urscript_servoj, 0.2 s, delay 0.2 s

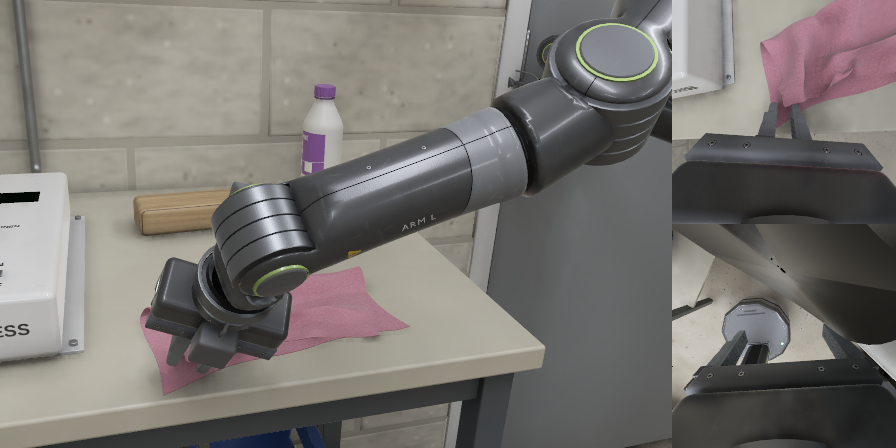R joints -8 -2 122 -2 -114 -3, 325 -234 855, 0 0 -100, 0 -100 0, 110. L joints 15 54 34 96 -61 -118, 483 651 844, 54 -26 -80, -76 -55 -34, 18. Torso joints 811. Camera 129 1100 1207, 40 -84 -37, -89 -44 6
servoj([-0.1387, -0.0397, 2.1317, -0.0406, -1.9965, -0.0564]) # right
rq_move(0) # right
servoj([0.2658, 0.9353, 0.5961, 1.6668, -1.0641, -2.0552]) # left
rq_move(212) # left
set_torso([0.811])

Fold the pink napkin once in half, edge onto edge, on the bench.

servoj([-0.1400, -0.0397, 2.1331, -0.0406, -1.9962, -0.0567]) # right
servoj([0.2337, 0.9608, 0.6549, 1.6801, -1.0690, -2.0158]) # left
